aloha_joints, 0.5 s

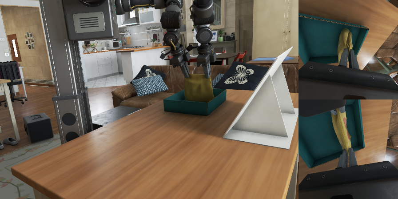R joints 95 10 -127 94 -35 -6 -150, 548 -31 154, 17 31 -94, 57 74 35, 6. L joints 92 -9 -121 103 -75 -20 164, 463 38 153, 34 16 -93, 58 74 34, 6. Torso joints 833. Base. Camera 207 -1129 338, 4 97 -24, 99 -7 -8
[1.609, -0.163, -2.117, 1.800, -1.317, -0.345, 2.870, 0.06, 1.651, 0.177, -2.211, 1.638, -0.605, -0.096, -2.627, 0.06, 0.833, 0.000, 0.000, 0.000]

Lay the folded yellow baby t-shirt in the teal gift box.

[1.537, -0.294, -2.153, 1.716, -1.319, -0.352, 2.939, 0.05, 1.602, 0.266, -2.258, 1.740, -0.552, -0.200, -2.677, 0.05, 0.834, 0.000, 0.000, 0.000]
